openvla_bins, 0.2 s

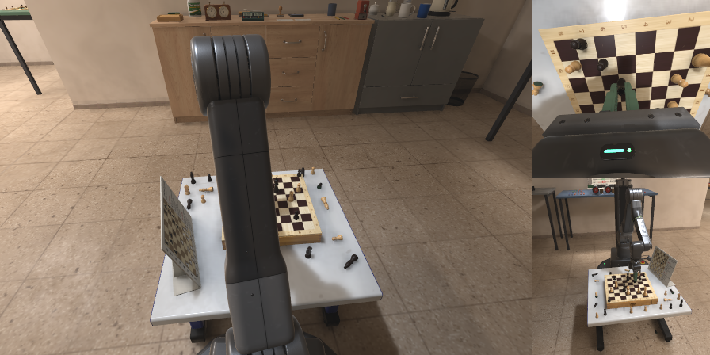R -43 79 865, 0 79 61, -9 -61 79, 12. Base. Camera 1075, 0 -79 -61

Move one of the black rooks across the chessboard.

128 128 128 127 128 128 6 128 128 128
